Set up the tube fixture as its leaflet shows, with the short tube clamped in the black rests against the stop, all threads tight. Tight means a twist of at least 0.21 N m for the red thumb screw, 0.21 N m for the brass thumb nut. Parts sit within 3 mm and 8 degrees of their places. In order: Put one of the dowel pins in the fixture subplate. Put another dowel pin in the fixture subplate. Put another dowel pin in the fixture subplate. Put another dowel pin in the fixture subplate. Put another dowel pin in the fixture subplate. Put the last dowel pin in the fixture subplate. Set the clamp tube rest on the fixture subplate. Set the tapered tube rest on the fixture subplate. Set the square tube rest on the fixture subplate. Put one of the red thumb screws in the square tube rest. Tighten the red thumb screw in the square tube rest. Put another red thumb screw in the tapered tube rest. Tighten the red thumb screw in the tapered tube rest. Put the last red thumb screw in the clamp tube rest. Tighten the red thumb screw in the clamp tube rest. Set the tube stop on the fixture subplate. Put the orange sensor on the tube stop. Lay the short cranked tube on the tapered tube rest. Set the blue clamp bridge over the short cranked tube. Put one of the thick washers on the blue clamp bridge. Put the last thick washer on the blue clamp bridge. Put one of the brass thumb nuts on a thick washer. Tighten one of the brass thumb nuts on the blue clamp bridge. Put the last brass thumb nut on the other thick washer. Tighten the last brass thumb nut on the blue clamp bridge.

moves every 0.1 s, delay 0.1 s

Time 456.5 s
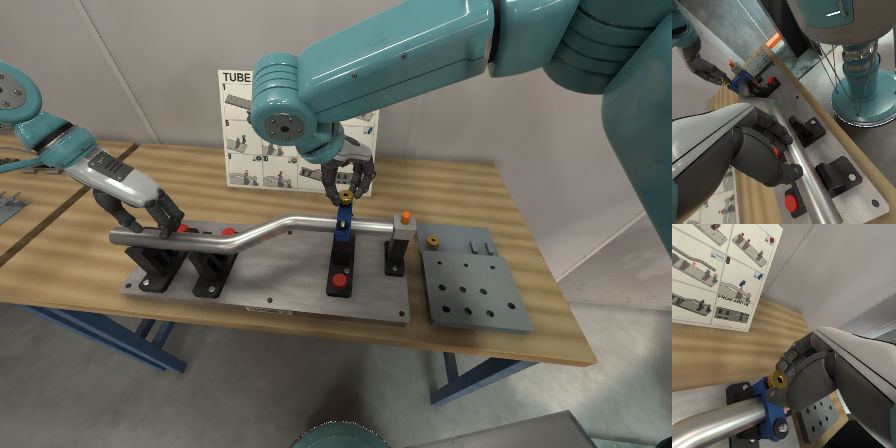C549 R505577340500600500572500569027t514525624i521569625m504566625e554505309 L421582325483599501402483503031t515476625i524430625m506431625e377534265

R500500500499446501500t501499500i500501500m500502500 Li501495502
R501500500499447501500e552506495
R501501501499447501500m500502501 Li501496502
R500501501499447500500e545512492
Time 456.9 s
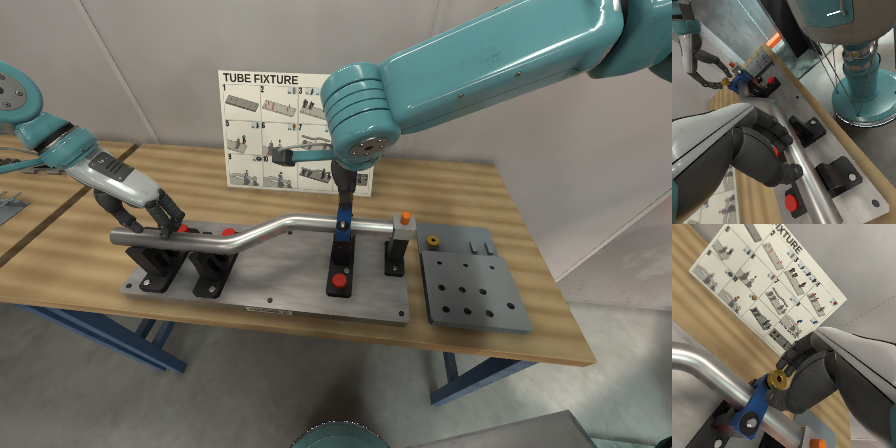C549 R505577340500600500500500600032t515522624i521570625m504569625e574505308 L421582325483599501401483503031t515476625i524431626m506430625e377534265

R500500501500451501500 Li500495501
R500499502500457501500
R500501502499460501500
R499501503499461501500
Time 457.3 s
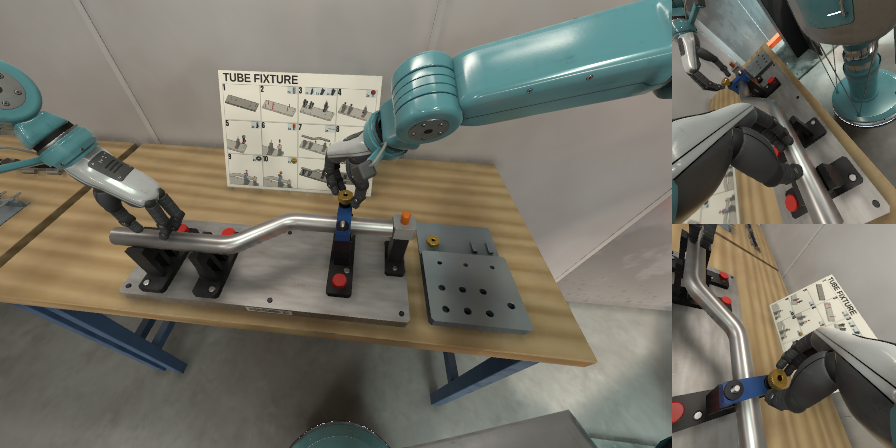C549 R505577340501600500433500574033t515523624i521570625m504571626e590510305 L421582325483599501401483503030t515476625i524431626m506430625e377534265

R499500502499462500500e508531507 Li500494500
R499500501500459500500e502542511
R501501501500455500500e492546514
R501501502500451500500
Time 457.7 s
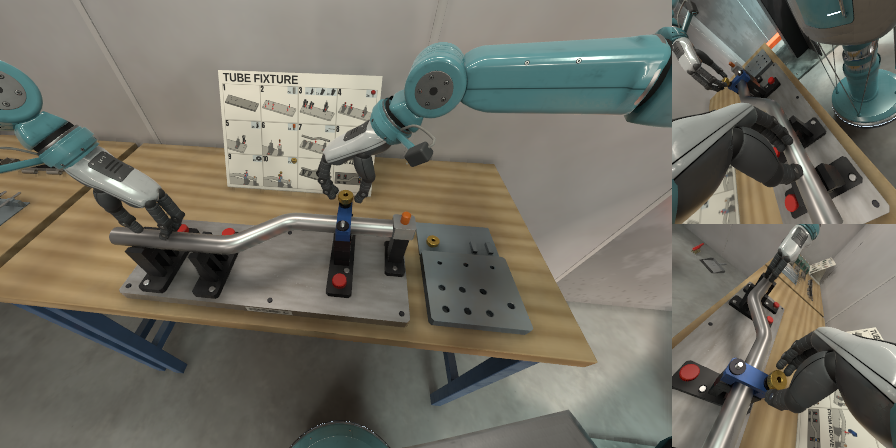C549 R505577340501600500401501516033t515523624i521570625m504571626e592528309 L421582325483599501401483503031t515476625i524430625m506430625e377534265

R500501501500448500500
R499501500500446500500t500504500i500498501m500496500
R499501501500445500500t500505500i500497501m500494500e449505514
R499501501500445499500t500505500i500496500 Li501495501
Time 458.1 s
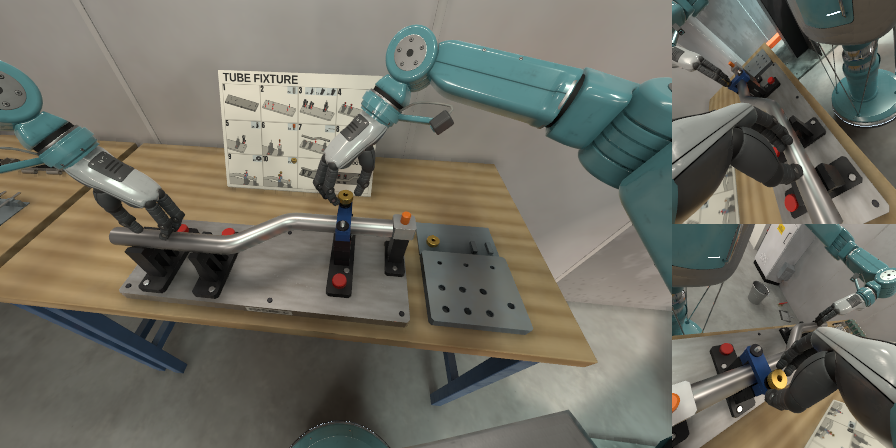C549 R505577340500600500413500451031t515523624i521570625m504570626e581535314 L421582325483599501402483503031t515476625i524430625m506430625e377534265

R499500501500445499500t500504500i500494500m500496500
R499501500500453499500t500505499i500495499m500498499 Lm500500501
Rt501518494i499488496m500494497 Li500496502
R500500501502496498500t503529489i499482493m500491496
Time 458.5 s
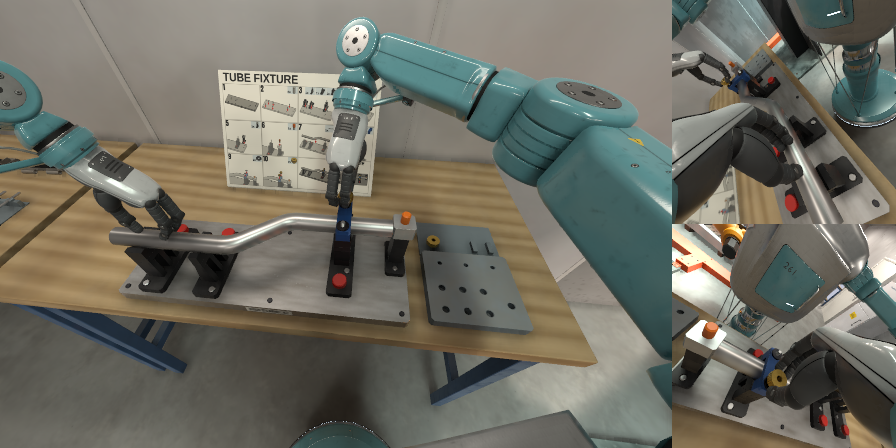C549 R505577340499600498471498404023t515527625i521566626m504564625e558535317 L421582325483599501402483503031t515476625i524430625m506430625e377534264

Rt502527490i499484494m500493497e501494500
Rm500493498 Li500495501m500500499
Rt503524492
Rt502520494i500487496m501495498
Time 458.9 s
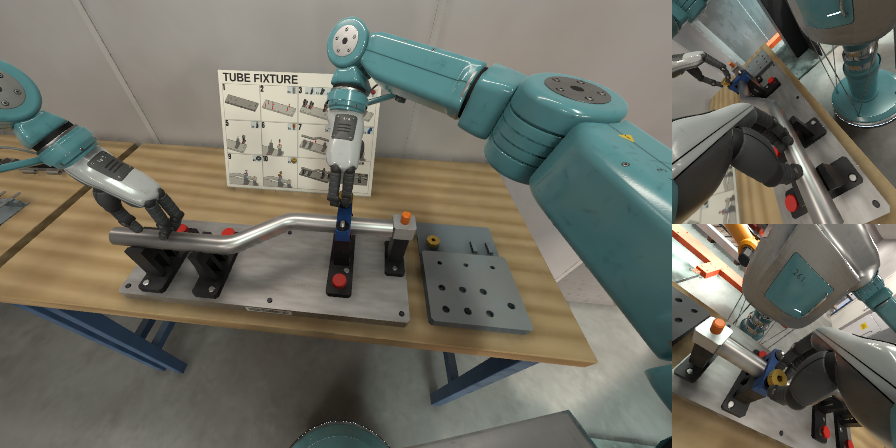C549 R505577340500600500475500403019t515529624i521565625m504562624e557534317 L421581325483599501401483503030t515476625i524431626m506431625e377534265

R500500501500507499500t501512497i500492498m501498499 Li500495500
R500500501500526499500t501510497i500493498
R501500501500544500500i499494498e549502497
R501500501500552500500i499493498
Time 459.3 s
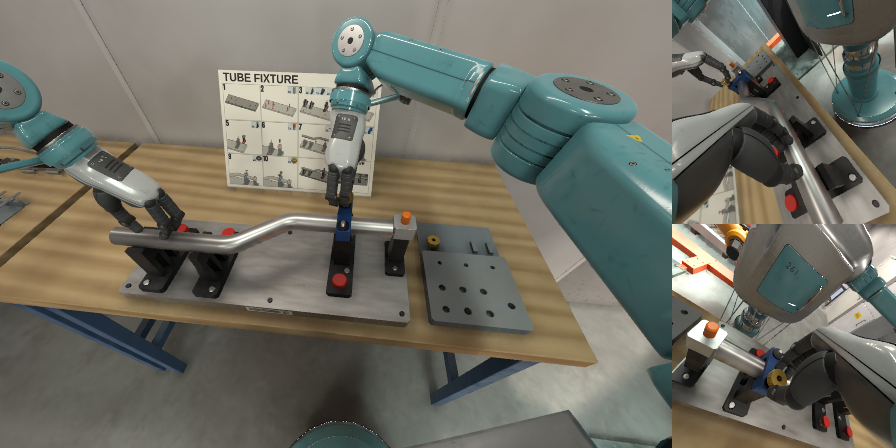C549 R505577340501600500451500413020t514528624i522565625m504563625e567535317 L421582325483599501401483503031t515476625i524430625m506431625e377534265

R500500501500554500500t502513497i499491498m500496499
R500500501500554500500t503518494i499487496m500494498e550491486
R500500501500553501500t503520494i499486496m500494498
R500500501501550501500i499487496
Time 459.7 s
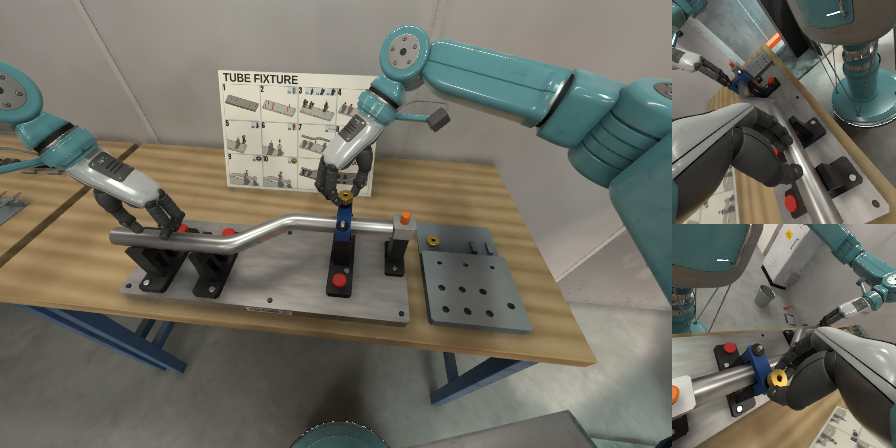C549 R505577340502600500407501464020t514529624i521565625m504563625e584533313 L421582325483599501401483503030t515476625i524431625m506431625e377534265

R500500500501547501500t503518494e523476486
R500500500500544500500t503517495i499488497m500496499
R500500501500542500500t503516496i499489497
R500500501500542500500t503515496
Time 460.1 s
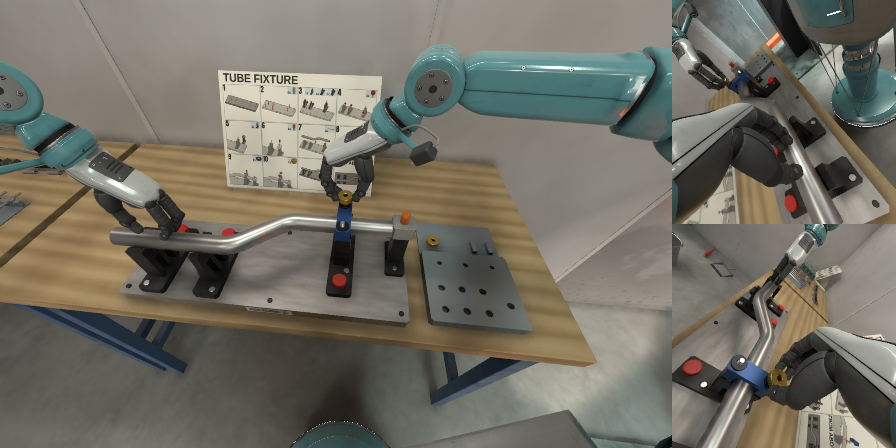C549 R505577340501600500406501533019t514529624i521565625m504562625e594524307 L421582325483599501402483503031t515476625i524430625m506431625e377534265

R500500500500544500500t503513496i500490497m501497499e491495503 Le500500500
R500500500500546500500t502512497i500491498 Li500496502
R500500501500550501500t502510497i500492498m501498499
R499500501500552500500
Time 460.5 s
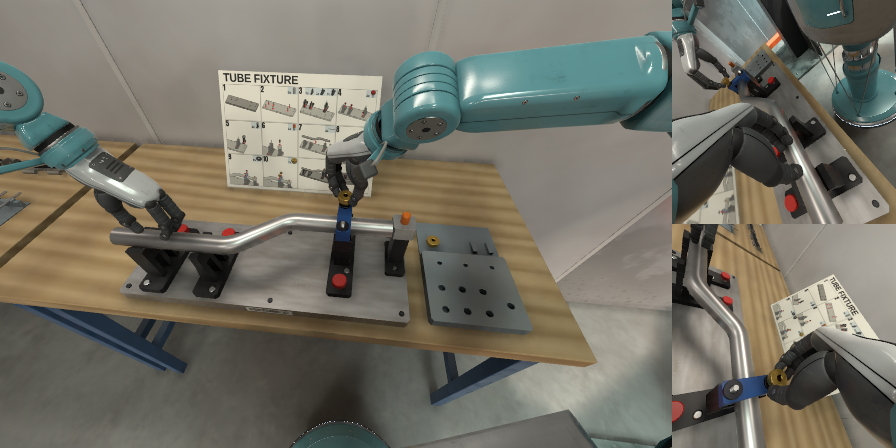C549 R505577340501600500445501583020t515529624i522565626m504563625e590520308 L421582325483599501401483503030t515476625i524431625m506431625e377534265

R499500501500553499500t502509498i499493498e452490512
R499500501500554499500t502510498i499493498e449486508
R499500501500554499500t503512497i499492498m500497499
R499500501500554499500t503513497e450489501 L499505501500500501500i501495500
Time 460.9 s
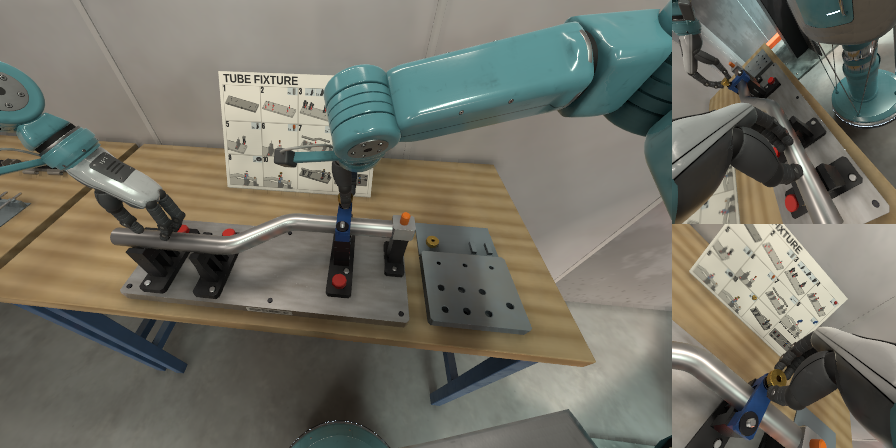C549 R505577340500600500519500598021t515528624i522565625m504563625e572515312 L421582325483599501401483503030t515476625i524431626m506431625e377534265

R500500501500554499500e451485496
R500500501500554499500i499493498e455492495
R500500501499553499500t503512497i499494498m500498499e459497494
R499500501499550500500t502509498i499495499m500499500e464496492
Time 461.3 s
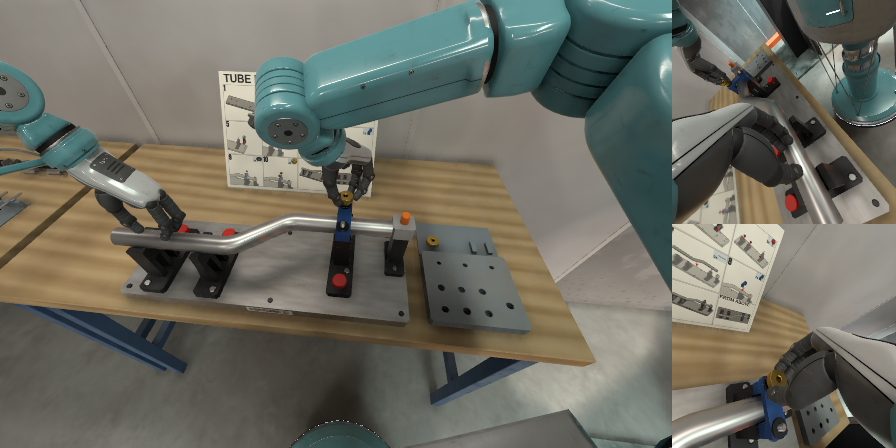C549 R505577341500600500583500555020t514528624i521564626m504562625e552512312 L421582325483599501402483503031t515476625i524430625m506431625e377534265

R499500501500535500500t501503500i500499500
R499500501500514500500t500499500i501500500m500501500
R500501501499484500500t501499500i500501500
R500501501499459500500t501498500i500502500m500502500
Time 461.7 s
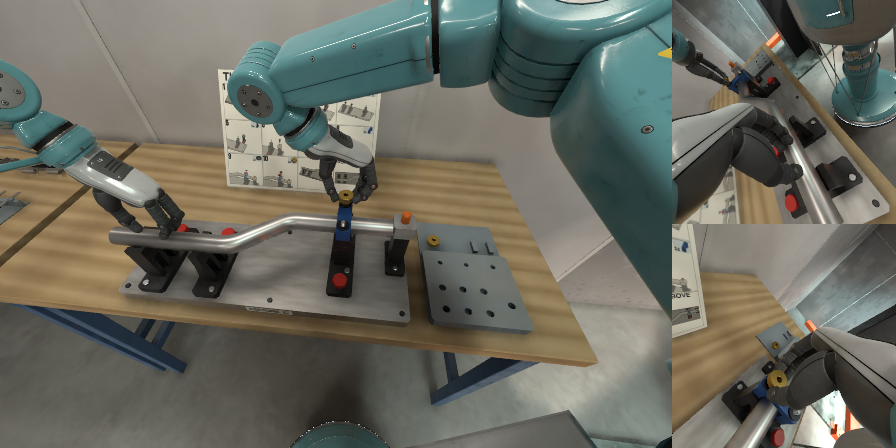C549 R505577340501600500600499509022t513526625i521565626m504563625e542511310 L421581325483599501402483503030t515476625i524431625m506431625e377534264

R500501500499448500500t501498500i500503500m500503500e530483498
R500500500499446500500t500496500i500505500m500506500
R500500500499446501500e540489497
R499501500499446501500t500499500m500504500 Li500496501
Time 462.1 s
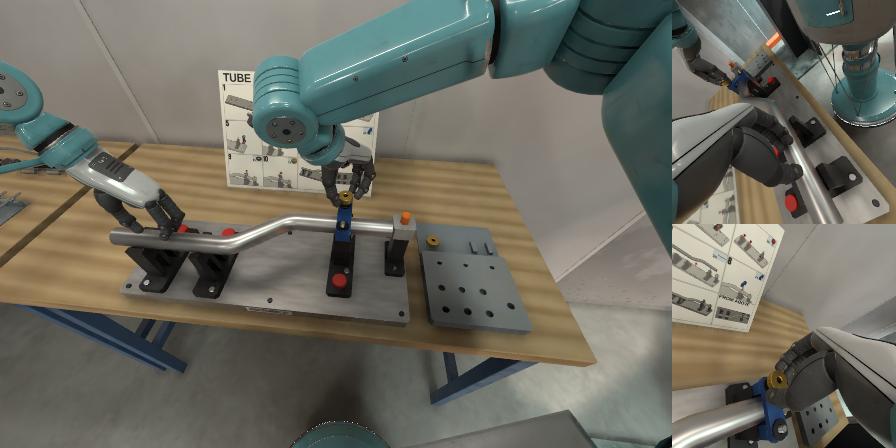C549 R505577341501600500563500578031t514523625i522569626m504568625e559504309 L421582325483599501402483503030t515476625i524430625m506431625e377534265

R500500500500446501500t501500500
R500500500500446501500t501501500e551504494
R500500501499446500500
R500500501499447500500
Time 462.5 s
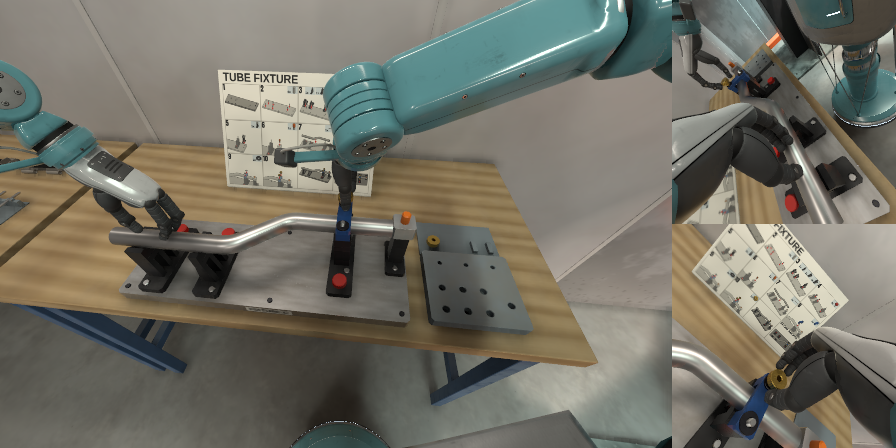C549 R505577340501600500487500599033t515522625i521571626m504571625e579506307 L421582325483599501402483503030t515476625i524431625m506431625e377534265

R500501501499452501500e537515493
R500501502499457501500 Li500495501
R500500502499459501500
R500500502499460501500
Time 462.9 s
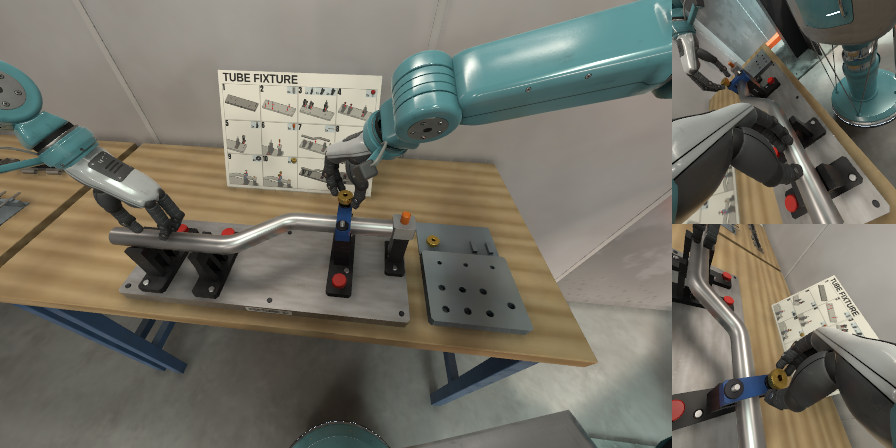C549 R505577340501600500431501573033t515523625i521571626m504571625e590510305 L421582325483599501402483503030t515476625i524431625m506431625e377534265

R499500502500461501500e508533508
R499500502500459500500e501546512
R501501501500454500500e490544514
R501502501499450500500
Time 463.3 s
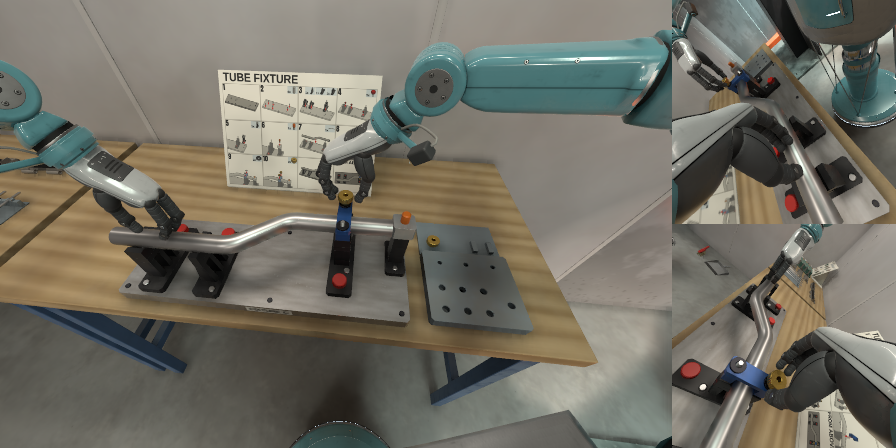C549 R505577340501600500402501521033t515523625i521571626m504571625e593524307 L421581325483599501402483503030t515476625i524431625m506431625e377534265

R499501501500448500500
R498501501500446500500t500506500i500494500m500495501
R499501501500445500500m500495501 Li500496501
R499501500500445500500t500506500i500494500m500495500e443499510
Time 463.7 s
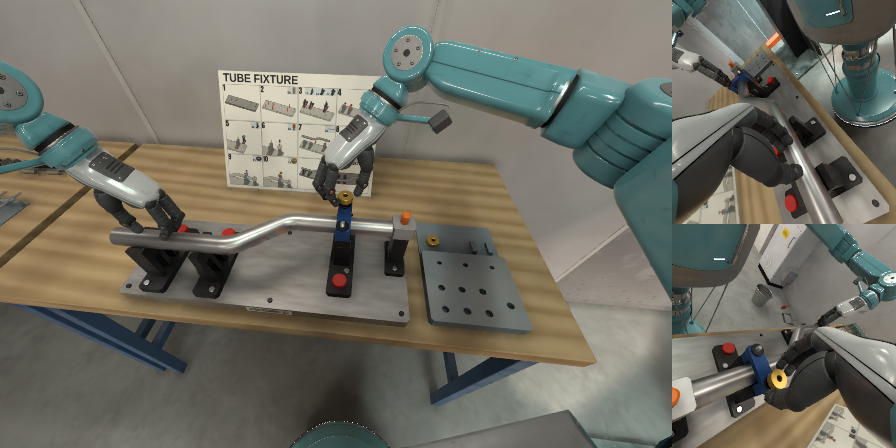C549 R505577340500600500415500448031t515524625i521569626m504570625e580535314 L421582325483598501402483503030t515476625i524431625m506431625e377534265

R499501500501445499500t500503499i500497499m500499499
R499500501501457499500t501511496i499493497m500497498
R499500501501481498500t501519494i499488496m500495498
R500500501501498498500t500522493i499487496m500494498
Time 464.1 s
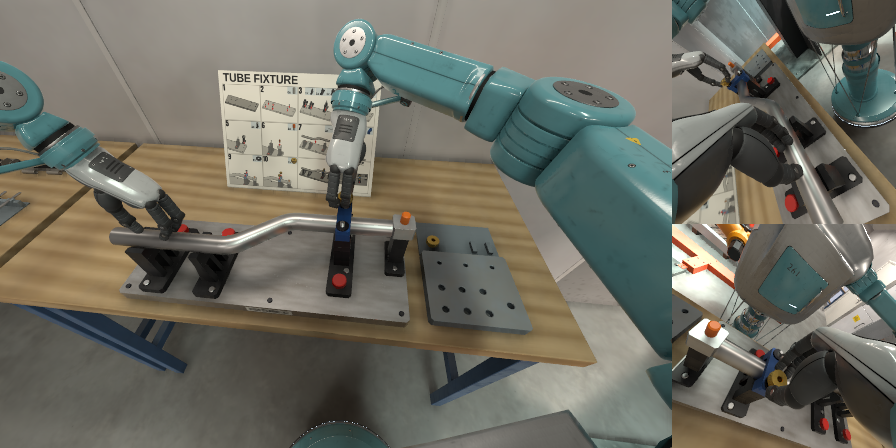C549 R505577340499600499476498403021t517528624i521565625m504564625e557535317 L421582325483599501402483503030t515476625i524431625m506431625e377534265

Rt501528490i499483494m500494498
Rt501527490
Rt501526490m501493497
Rt501523492i499484495m501494498 Li500495501
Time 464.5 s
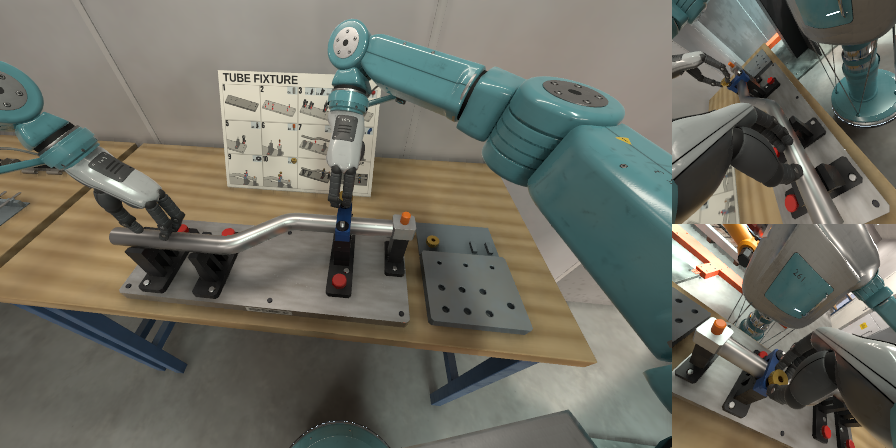C549 R505578340500600499475499403019t516530624i521564625m504564624e557535317 L421582325483599501402483503030t515476625i524431625m506431625e377534265

R499499500501510499500t500520493i500486496m501495498
R499500501501531499500t500519494i500487496e532499500
R499500501500547500500t500517495i499489497m500496499
R499500501500552500500t501515496i499490497e557499491
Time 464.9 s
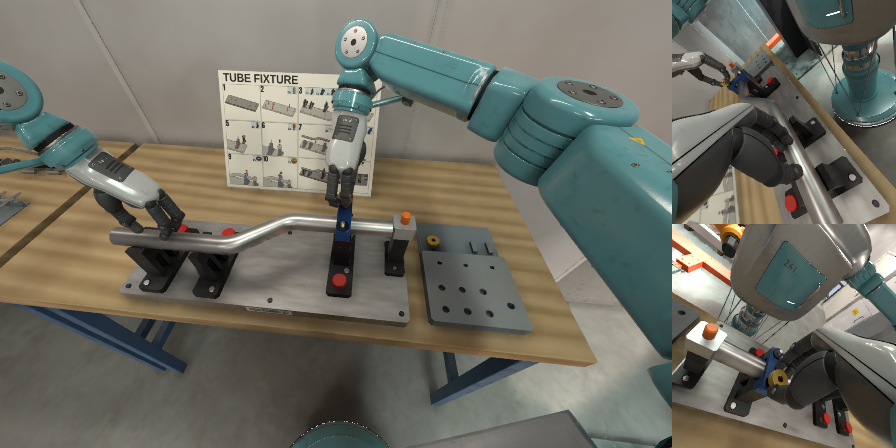C549 R505578340501600500455500410019t515529624i522564625m504564624e563535317 L421582325483599501402483503030t515476625i524431625m506431625e377534265

R499500501500553500500t502513496i499491497m500497499
R499500502500553500500t502512497i499492498
R500500502501552501500i499493498e542488484
R500500502501550501500
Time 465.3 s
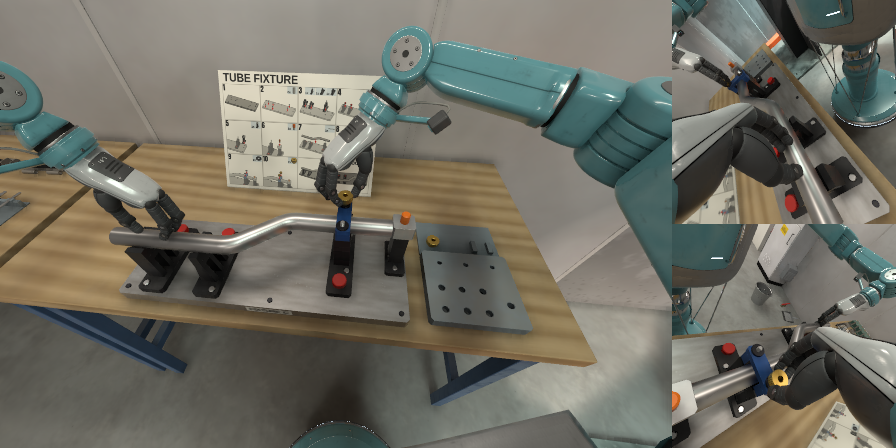C549 R505577340502600499405501468020t514529624i522564625m504564625e585534313 L421582325483599501402483503030t515476625i524431625m506431625e377534265

R500500502500547501500i499492498e521472486
R500500502500544500500
R500500502500542500500
R500500501500542500500e496489500
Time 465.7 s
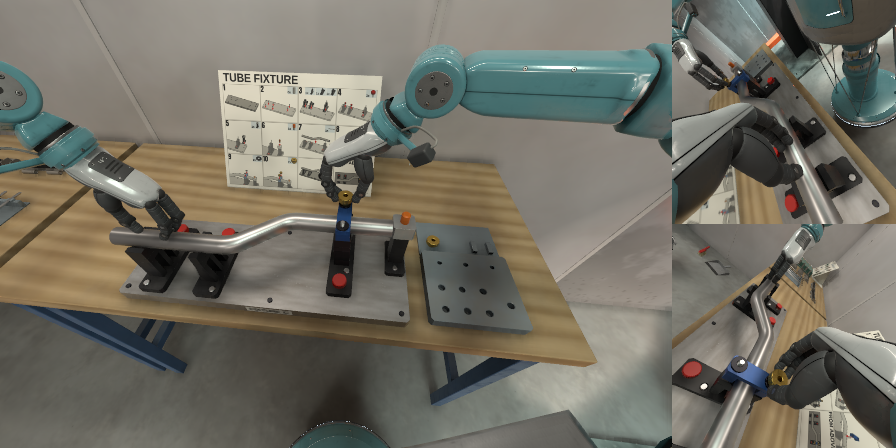C549 R505577340501600500407501536020t515529624i522564626m504564625e594523307 L421582325483599501402483503030t515476625i524430625m506431625e377534265

R500500501500544500500e490499505 Le500500500
R500500502500547500500t501510497i499493498m500497499
R500500502500550500500t502510497
R500500502500552500500
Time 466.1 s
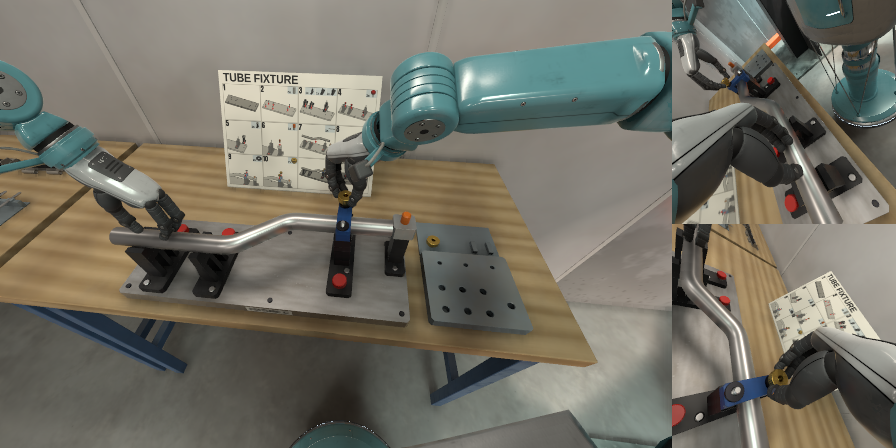C549 R505577340501600499448501585020t515529624i522565626m504564625e590520308 L421582325483599501402483503030t515476625i524431625m506431625e377534265

R501500502501553500500t501511497i499492498e454488510
R501500501501554499500t501513497e449485507
R500500501500554499500 Li501495502
R501500501500553499500e451489500
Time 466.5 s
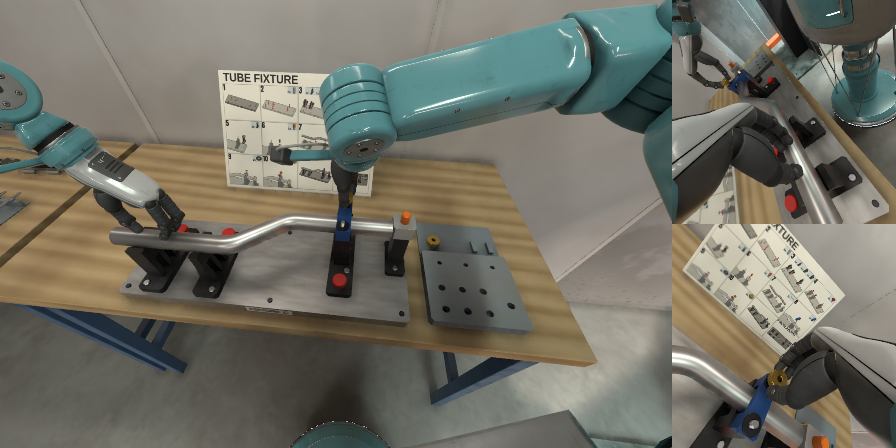C549 R505578340500600500523500597020t515528624i522564626m504564624e571515313 L421582325483599501402483503031t515476625i524430625m506431625e377534265

R501500501500553499500t502512497e453488496 Li501496501
R501500501500553499500t502511497i499493498m500498499e457491494
R501500500500553499500t501510497i499494498e461495493
R501500500500547499500t501507499i499496499m500499500e466497493
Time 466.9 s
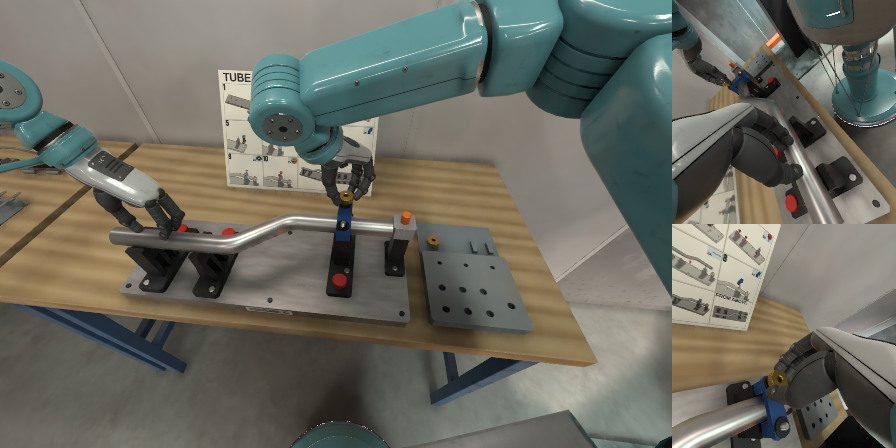C549 R505577340500600499586500551020t515528625i522564626m504563624e551511312 L421581325483599501401483503030t515476625i524431626m506431625e377533265

R500500500500530500500t500502500i500499500m500500501
R500500500500507500500t499500500i500501500m500501500 Li500495500
R500501500500477500500t500499500i500501500m500502500
R500501501500455501500t500499500i500502500m500503500
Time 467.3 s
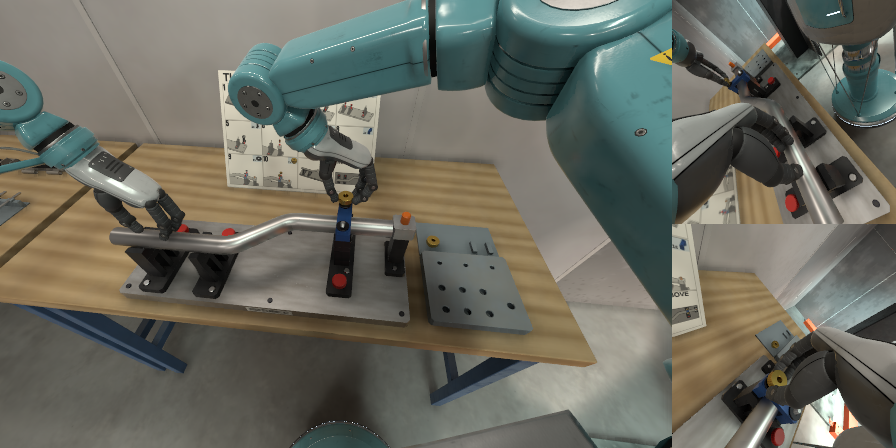C549 R505577340501600499600499509022t515527625i522565626m504564625e542511310 L421582325483599501402483503030t515476625i524431626m506431625e377534265

R500500501500447501500t500498500i500503500m500503500e532483498
R500500501500446500500t500495500i500506500m500505500
R500501500500446500500t500496499i500504500
R500501500499446501500t500498499e547494496
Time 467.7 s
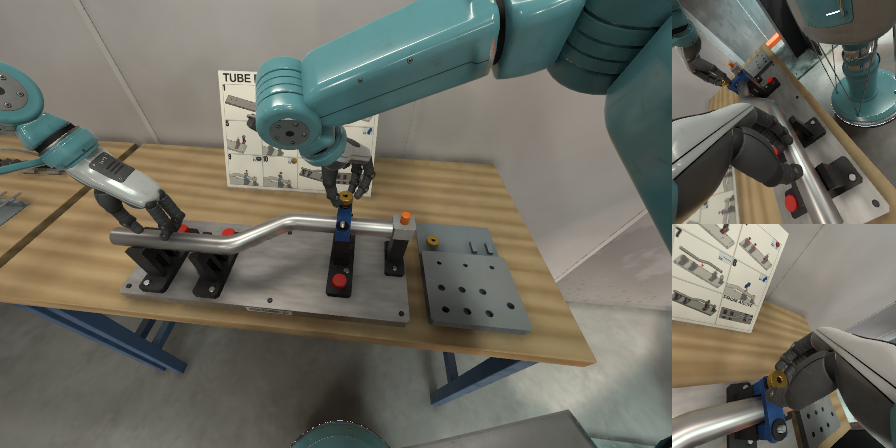C549 R505578341501600500568500573029t515524625i522569626m504568625e555505310 L421582325483599501402483503031t515476625i524430625m506431625e377534265

R500500501499446501500 Li500496501
R500500500500446500500t500501500
R500500500500446501500e550512493
R500500501499448501500 Li500496502
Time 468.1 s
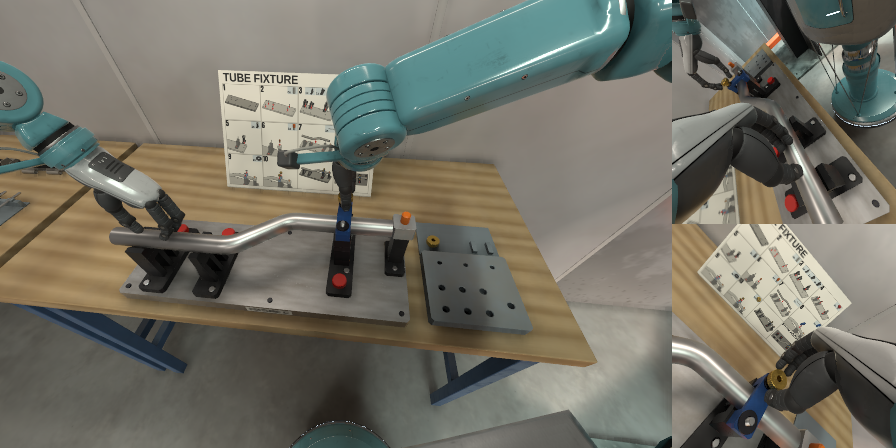C549 R505577340501600500494500600033t515522624i522571626m504570625e576505308 L421582325483599501402483503030t515476625i524431625m506431625e377534265

R500500502499452501500
R500501502499457501500
R500500502500460501500 Li500495501
R499500502500462501500
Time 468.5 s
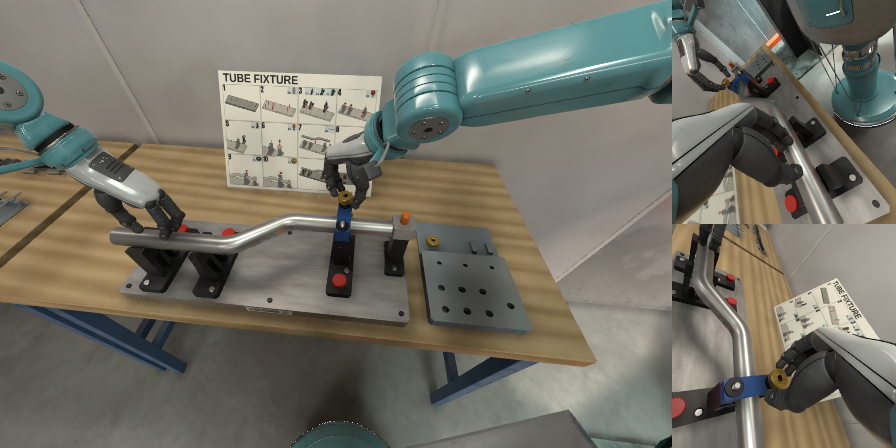C549 R505578340501600500429501570033t515523624i522571626m504570625e591512305 L421582325483599501402483503030t515476625i524431626m506431625e377534265

R499500502500462500500e505531507 Le500500500
R500501502499459500500e499545512
R501502502499454500500e489544514
R500502501500450500500
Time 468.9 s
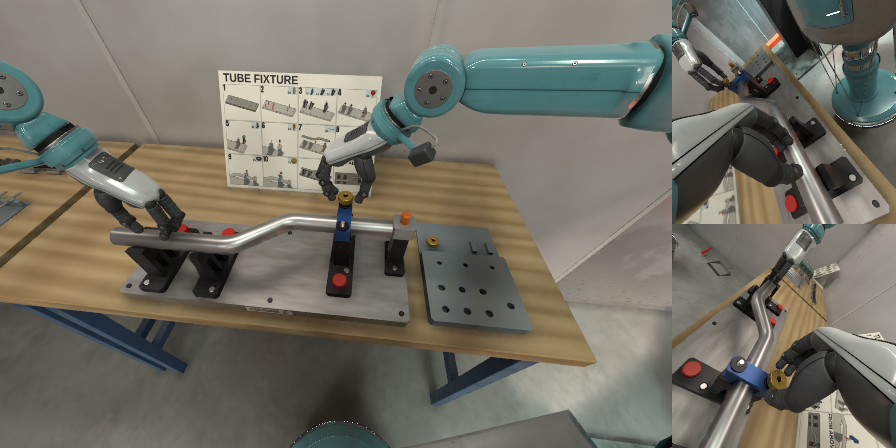C549 R505577340501600500402501520033t515523624i522571626m504570625e593525308 L421582325483599501402483503030t515476625i524431626m506431625e377533265

R499501501500447500500
R499500501500446500500t500505500i499493499m500496500 Li500494500
R499501501500445500500e447503513
R499501500501445499500t500505500i500494500m500496500
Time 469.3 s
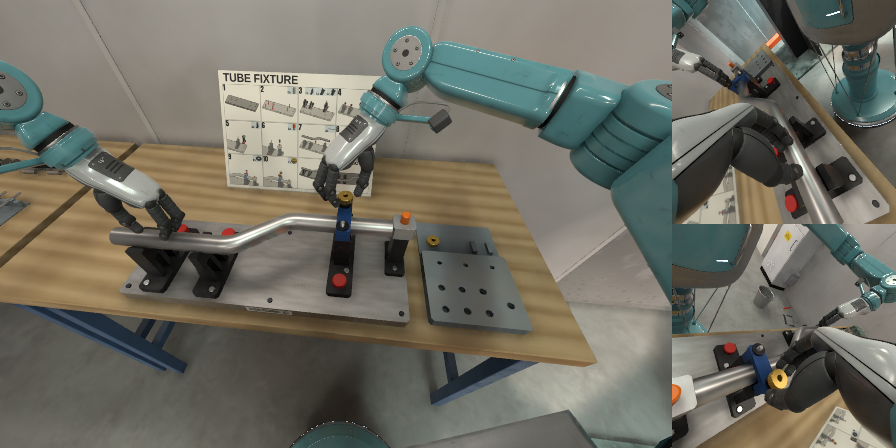C549 R505577340500600499416500446031t515524624i521569626m504570625e579535314 L421582325483599501402483503030t515476625i524431626m506431625e377533265

R499500501501445499500t500504500i500501500m500496500
R500500501500459499500t501513497i500491498m500497499 Li501495501
R499500501500484499500t502526490i499482493m501493497
R500500501501499498500t503532486i499479492m501492496
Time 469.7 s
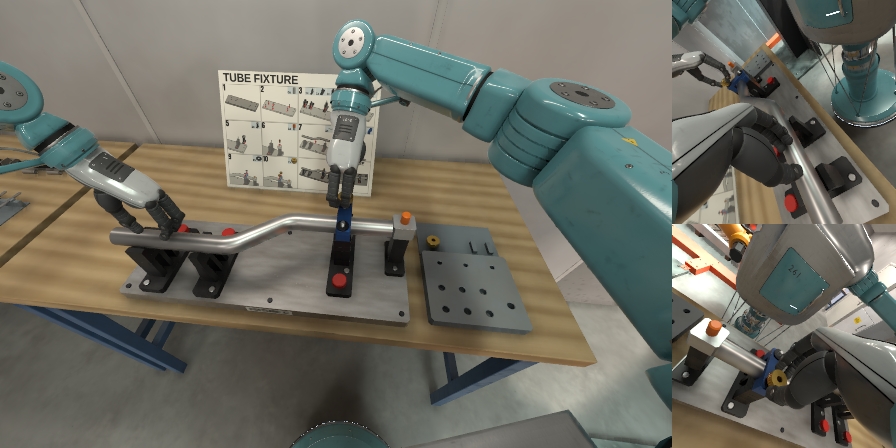C549 R505577340499600498474498404022t516528625i521565625m504565625e557535317 L421582325483599501402483503031t515476625i524430625m506431625e377533265

Rt502528488i499482493m500494497
R499500500t502528489i499481493m500492497
Rt502526491i499482494m500493498 Li500495502
Rt501524492i499484495m501494499
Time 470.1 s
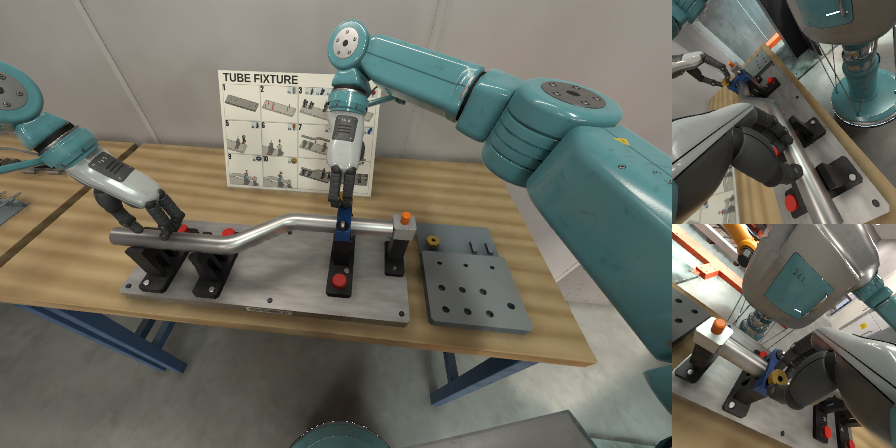C549 R505578340500600499475499403019t516530624i522564625m504563624e556535317 L421582325483599501402483503031t515476625i524430625m506431625e377533264

R499500500501512500500t501521493i499486496m500496499e515497500
R499500501501533499500t501518494i498488496m500497499
R500500501501548500500t501515496i498491497m500498499 Li500495501
R500500501500553500500t501512497i499492498m500499500e556500492
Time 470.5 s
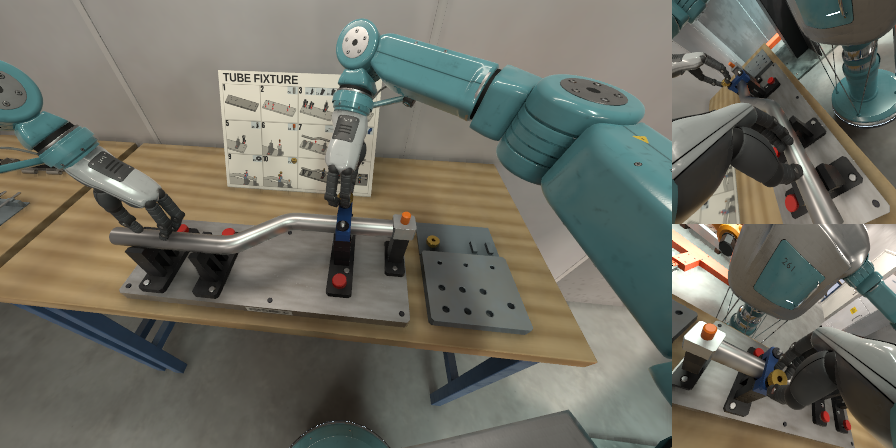C549 R505577340501600500454500411019t515529624i522564625m504563624e563535317 L421582325483599501402483503030t515476625i524431626m506431625e377533265

R500500501500554500500t501511497
R500500502500554500500i499492498e548491485
R500500502500551501500t502511497
R500500502500548501500e529479485
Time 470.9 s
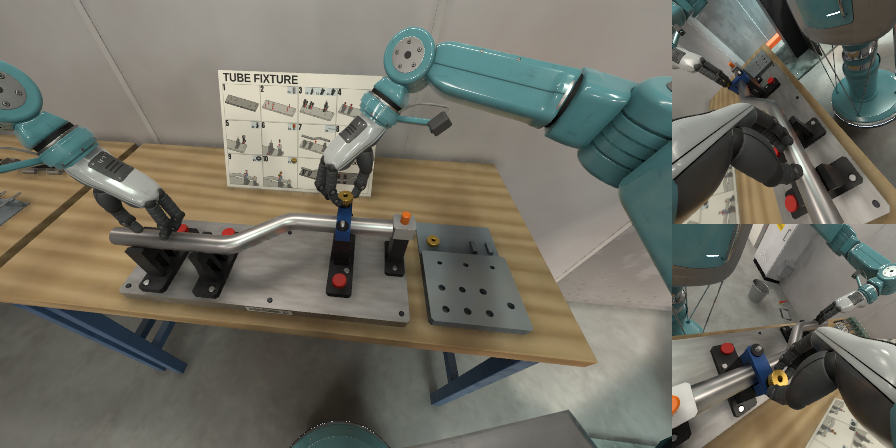C549 R505577340501600500402501480020t515529624i522565626m504564625e589532311 L421581325483599501402483503030t515476625i524431626m506431625e377533265

R500500502501545500500
R500500501501543500500e509471490
R500500502500542500500 Li500494500
R500500502500542501500e493477497
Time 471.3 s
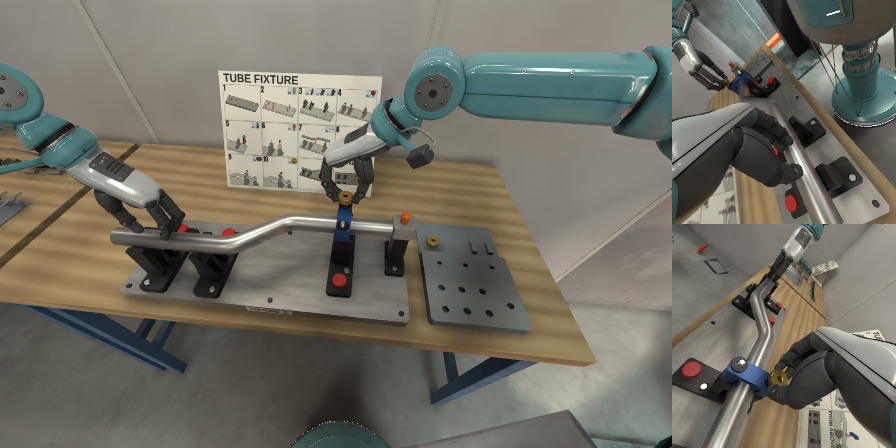C549 R505578340501600500407501537020t516529624i521565626m504564625e594523307 L421582325483599501402483503030t515476625i524431626m506431625e377533265

R500500501500542500500
R500500501500544500500e479482504
R500501502500548500500
R500501502500552500500
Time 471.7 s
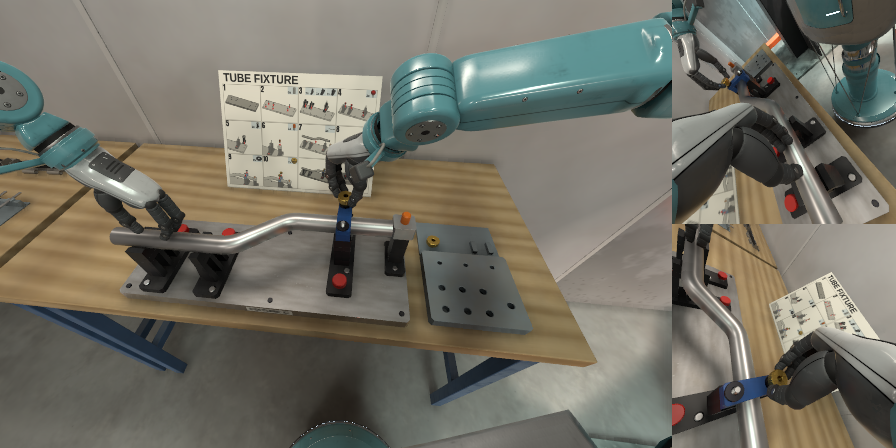C549 R505577340500600500447501585020t515529624i521565626m504564625e589515307 L421582325483599501402483503031t515476625i524430625m506431625e377533265

R500500502500553500500e453488509
R501500502500554499500
R501500501500554499500e451494505 Li501496502
R501500501500551499500t503509498i499494498
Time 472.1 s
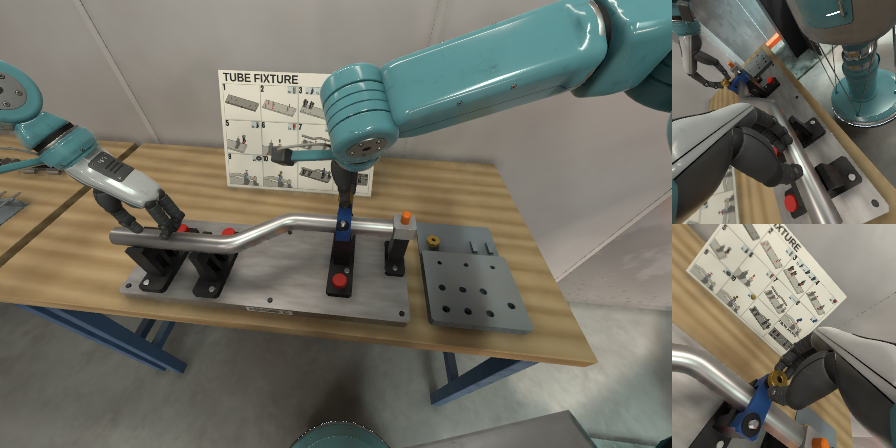C549 R505577340500600499521501598020t514528624i521564625m504564625e570510311 L421582325483599501402483503031t515476625i523430625m506431625e377533265

R501501500500534499500t502503500i500498500m500499500
Rt502500500i500501500m500501500
R500501501500483500500t502499500i500501500m500502500
R500501501500458500500t502498500i500502500m500503500e535496497
